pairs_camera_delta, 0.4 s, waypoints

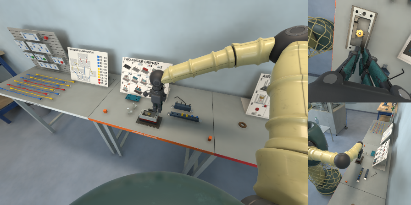R 23 41 772, 1 71 71, 34 -67 66, 9. Base. Head -6 45. Camera 705, 0 -70 -71

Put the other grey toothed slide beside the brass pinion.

position x=-7 y=-3 z=+6 rotation rx=+0.3 ry=-2.3 rz=-1.8 grip=-9 | base forward=+0 left=+0 turn_left=+0.0
